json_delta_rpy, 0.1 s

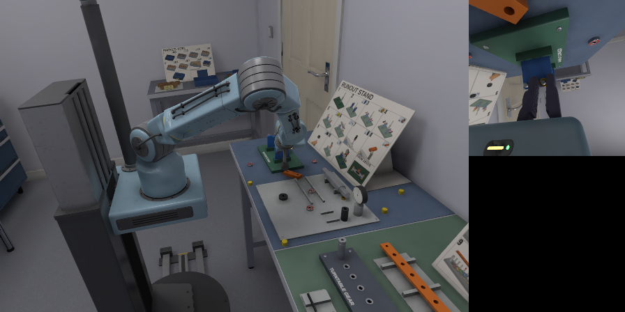R 491 106 74, 1 68 -74, -100 1 0, 13. Base. Camera 165 -891 611, 13 88 -46, 98 -19 -8

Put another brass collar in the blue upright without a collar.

{"arm": {"position": {"x": 0.2, "y": 1.9, "z": -0.1}, "grip": 0.08}}
